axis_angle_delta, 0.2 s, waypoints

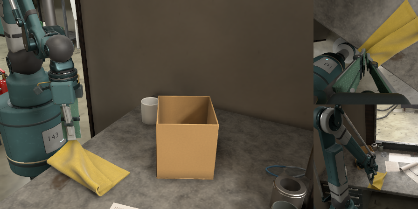R 417 -149 80, 0 -1 -100, 59 -81 1, 2. Camera 1116 -763 622, -45 78 -44, 87 50 0

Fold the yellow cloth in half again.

position: -0.5 1.5 -1.6; rotation: 0.11 0.01 0.99 5.3; gripper: 0.2
